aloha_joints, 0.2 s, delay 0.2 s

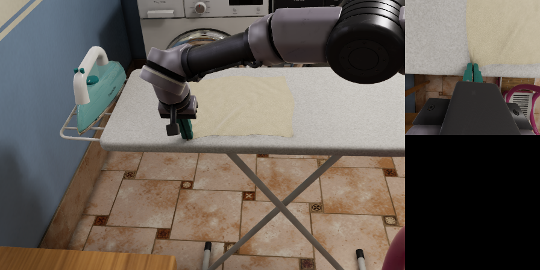R joints -77 77 -12 39 -30 71 62, 534 664 894, 36 -3 -93, -4 -100 1, 2. Camera -301 474 1554, 78 14 -62, 12 -99 -8
[-1.351, 1.341, -0.214, 0.683, -0.521, 1.243, 1.085, 0.03]

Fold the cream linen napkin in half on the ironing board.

[-1.350, 1.334, -0.212, 0.705, -0.517, 1.228, 1.090, 0.07]
